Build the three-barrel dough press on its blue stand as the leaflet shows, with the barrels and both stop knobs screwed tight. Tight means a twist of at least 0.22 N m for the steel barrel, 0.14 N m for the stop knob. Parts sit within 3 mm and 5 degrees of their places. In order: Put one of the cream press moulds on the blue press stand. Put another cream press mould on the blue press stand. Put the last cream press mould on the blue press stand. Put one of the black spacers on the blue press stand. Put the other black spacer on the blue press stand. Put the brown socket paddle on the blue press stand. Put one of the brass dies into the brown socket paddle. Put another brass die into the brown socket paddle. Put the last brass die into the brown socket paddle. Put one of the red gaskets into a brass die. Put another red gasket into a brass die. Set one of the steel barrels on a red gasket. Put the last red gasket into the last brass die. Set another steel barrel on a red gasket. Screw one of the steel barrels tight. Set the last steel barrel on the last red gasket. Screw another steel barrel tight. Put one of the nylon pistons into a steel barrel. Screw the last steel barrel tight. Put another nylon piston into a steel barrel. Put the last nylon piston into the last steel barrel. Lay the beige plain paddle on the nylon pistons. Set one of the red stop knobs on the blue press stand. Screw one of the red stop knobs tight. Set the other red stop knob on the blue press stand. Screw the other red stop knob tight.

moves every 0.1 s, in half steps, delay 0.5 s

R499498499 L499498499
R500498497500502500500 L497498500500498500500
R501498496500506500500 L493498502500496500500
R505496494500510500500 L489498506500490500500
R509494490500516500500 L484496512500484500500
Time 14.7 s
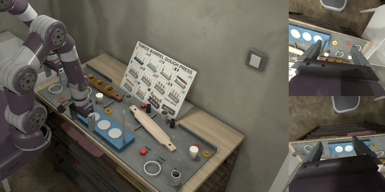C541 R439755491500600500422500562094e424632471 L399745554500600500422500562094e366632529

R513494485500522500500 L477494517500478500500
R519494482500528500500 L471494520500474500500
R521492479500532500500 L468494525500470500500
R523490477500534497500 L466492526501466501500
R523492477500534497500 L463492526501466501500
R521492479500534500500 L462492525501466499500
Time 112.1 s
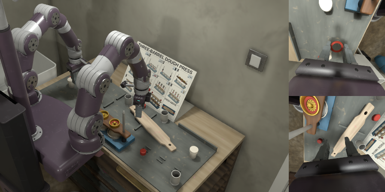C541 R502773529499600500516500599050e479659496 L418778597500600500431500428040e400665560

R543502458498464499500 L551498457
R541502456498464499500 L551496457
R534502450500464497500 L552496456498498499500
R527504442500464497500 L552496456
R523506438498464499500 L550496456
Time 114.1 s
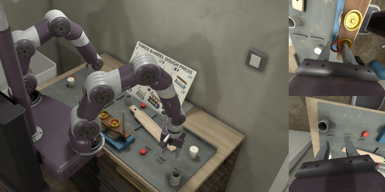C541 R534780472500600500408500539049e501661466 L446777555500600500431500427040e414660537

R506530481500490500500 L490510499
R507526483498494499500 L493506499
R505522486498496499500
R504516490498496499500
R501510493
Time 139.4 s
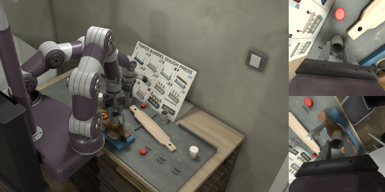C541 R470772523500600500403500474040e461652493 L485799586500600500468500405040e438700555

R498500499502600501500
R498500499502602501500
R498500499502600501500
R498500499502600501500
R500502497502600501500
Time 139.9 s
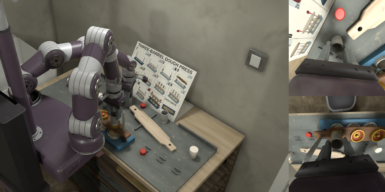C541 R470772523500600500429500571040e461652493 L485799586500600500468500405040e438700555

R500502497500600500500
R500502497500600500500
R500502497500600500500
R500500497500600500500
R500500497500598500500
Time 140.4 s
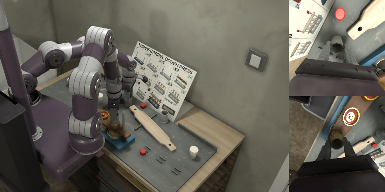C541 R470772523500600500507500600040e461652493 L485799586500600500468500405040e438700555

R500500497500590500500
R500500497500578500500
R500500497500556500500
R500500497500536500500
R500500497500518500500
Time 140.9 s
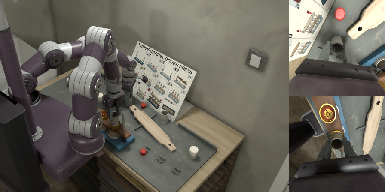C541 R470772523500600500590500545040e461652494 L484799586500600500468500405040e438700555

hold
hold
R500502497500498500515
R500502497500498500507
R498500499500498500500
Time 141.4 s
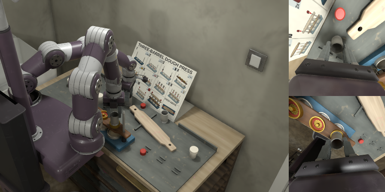C541 R470773523500600500600500500040e461652494 L484799586500600500468500405040e438700555

R498498499500486500500
R498498499500468500500
R498498499500442500500
R498498499500420500500
R498498499500406500500
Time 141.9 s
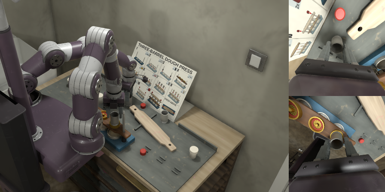C541 R470773523500600500600500499047e461653494 L485799586499600500468500405040e438700555

R498498499502398501500
R498498499502394501500
R498498499500394500500
R498498499501396498500
R498500499501396498500
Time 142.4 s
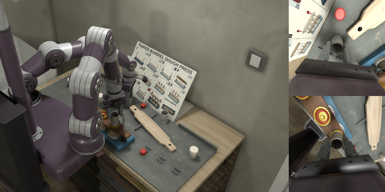C541 R470773523500600500583500556047e461653494 L485799586499600500468500405040e438700555

R498498499500394500500
R498498499500394500500
R498498499500396500500
R498500499500396500500
R498500499500394500500
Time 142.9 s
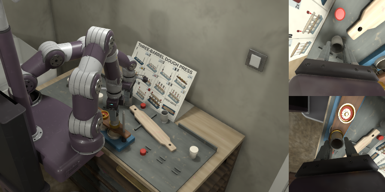C541 R470773523500600501509499600047e461653494 L485799586499600500468500405040e438700555

R498498499501394498500
R498498499501396498500
R497498497500396500500
R498498499500394500500e503498508
R500498497501394498500
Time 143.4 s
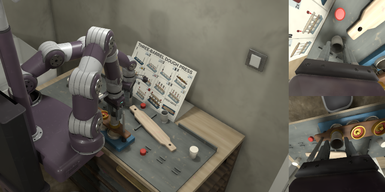C541 R470773523499600500421499561047e461653494 L485799586500600500468500405040e438700555

R498498499501396498500
R498498499498396499500
R498498499500394500500
R498498499501394498500
R498498499501396498500
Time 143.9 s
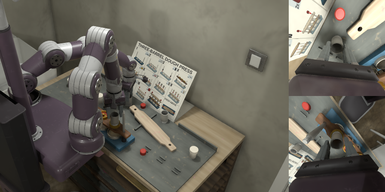C541 R470773523499600500409500458047e461652494 L485799586499600500468500405040e438700555

R498498499500396500500
R498500499500396500500
R498500499501396498500
R498498499501400498500
R498498499500410500500
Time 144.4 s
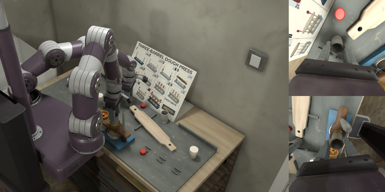C541 R470773523500600500486500401047e461652494 L485799586499600500468500405040e438700555

R498498499500434500500
R498498499500458500500
R498498499500478500500
hold
hold
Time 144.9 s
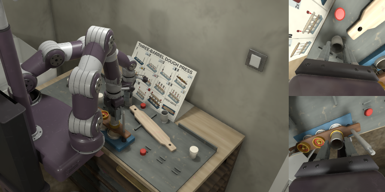C541 R470773523500600500572500431047e461652494 L485799586499600500468500405040e438700555

R498498499500502500490
hold
hold
hold
R498500499500502500496
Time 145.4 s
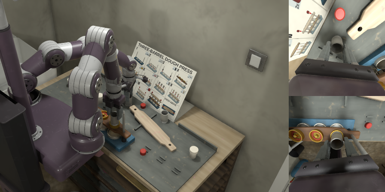C541 R470773523500600500585500447047e461652494 L485799586499600500468500405040e438700555

R498500499500512500500
R498500499500526500500
R498500499500548500500
R498500499500568500500
R498500499500584500500
R498500499500594500500
R498500499500600500500
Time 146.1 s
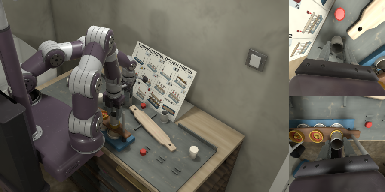C541 R470773523500600500581500441040e461652494 L485799586499600500468500405040e438700555

R498500499500600500500
R498500499500600500500
R498500499500600500500
R498500499500600500500
R498500499500600500500
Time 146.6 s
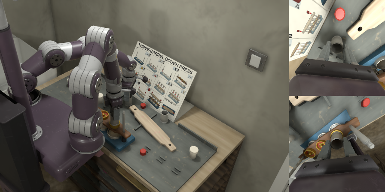C541 R470773523500600500530500404040e461652494 L485799586500600500468500405040e438700555

R498500499500600500500
R498500499500600500500
R498500499500600500500
R498500499500600500500
R498500499500600500500
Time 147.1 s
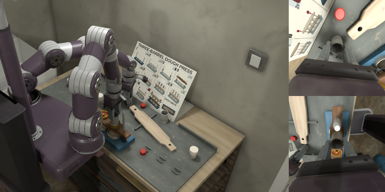C541 R470773523500600500432500427040e461652494 L485799586500600500468500405040e438700555

R498500499500600500500
R498500499500600500500
R498500499500600500500
R498500499502600501500
R498500499502600501500
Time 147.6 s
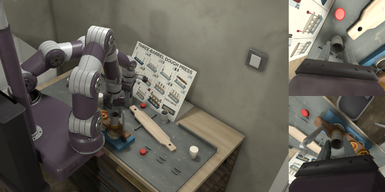C541 R470773523500600500401500512040e461652494 L485799586500600500468500405040e438700555

R498500499500600500500
R498500499500600500500
R500500497500600500500
R500500497500600500500
R498500499500600500500
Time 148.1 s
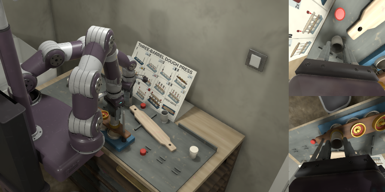C541 R470773523500600500444500583040e461652494 L485799586500600500468500405040e438700555

R498500499500600500500
R498500499500600500500
R498500499500598500500
R500500497500590500500
R500500497500578500500
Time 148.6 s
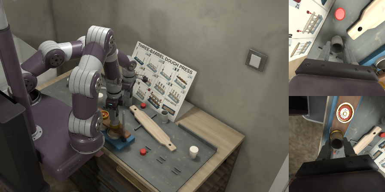C541 R470773523500600500535500594040e461652494 L484799586500600500468500405040e438700555

R500500497500558500500
R500500497500536500500
R498500499500518500500
hold
hold
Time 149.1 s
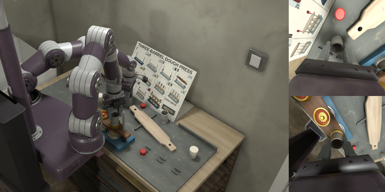C541 R470773523500600500596500530040e461652495 L485799586500600500468500405040e438700555

R500500497502498501514
R500500497502498501507
R498498499500498500500
R497498500500486500500
R498498499500468500500
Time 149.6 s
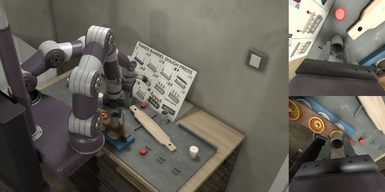C541 R470773523500600500600500498040e461652495 L485799586499600500468500405040e438700555

R498498499500442500500
R498498499500420500500
R498498499500406500500
R498498499501398498500
R498498499501394498500
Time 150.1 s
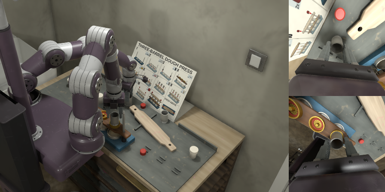C541 R470773523499600501600500507047e461652495 L485799586499600500468500405040e438700555

R497500497500394500500
R498500499500396500500
R498498499500396500500
R498498499500396500500
R498498499500394500500
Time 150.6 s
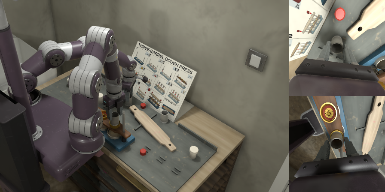C541 R470773523500600501563500578047e461652494 L485799586499600500468500405040e438700555

R498498499500394500500
R500498500500396500500
R500498500501396498500
R498498499501394498500
R497498497500394500500
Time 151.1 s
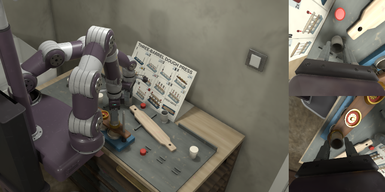C541 R470773523499600500469500595047e461653494 L485799586499600500468500405040e438700555

R498498499500396500500
R500498500500396500500
R498500499501394498500
R498500499501394498500
R498498499500396500500
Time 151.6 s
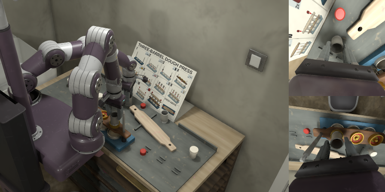C541 R470773523500600500403500526047e461652494 L485799586499600500468500405040e438700555

R498498499500396500500
R500498497501394498500
R500498497501394498500
R498498499500396500500
R498498499500396500500
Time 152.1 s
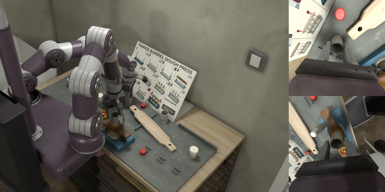C541 R470773523500600500426500433047e461653494 L485799586499600500468500405040e438700555

R498498499501396498500
R498498499501400498500
R498498499500410500500
R498500499500434500500
R498500499500458500500
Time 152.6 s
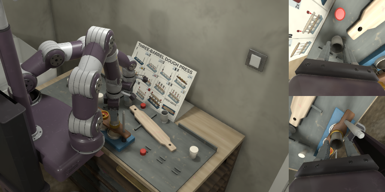C541 R470773523500600500516500401047e461653494 L485799586499600500468500405040e438700555

R498498499500480500500
hold
hold
R498498499500500500489
hold
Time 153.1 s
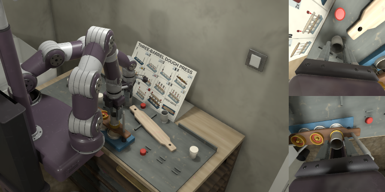C541 R470773523500600500581500442047e461653494 L485799586499600500468500405040e438700555

hold
hold
R500500497502502501500
R498500499502512501500
R498500499500526500500
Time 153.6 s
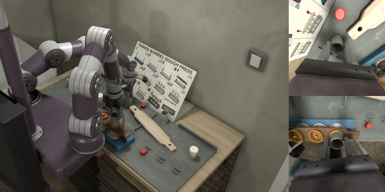C541 R470773523500600500584500446042e461653494 L485799586499600500468500405040e438700555

R498500499500548500500
R498500499500568500500
R498500499500584500500
R498500499500594500500
R498500499500600500500
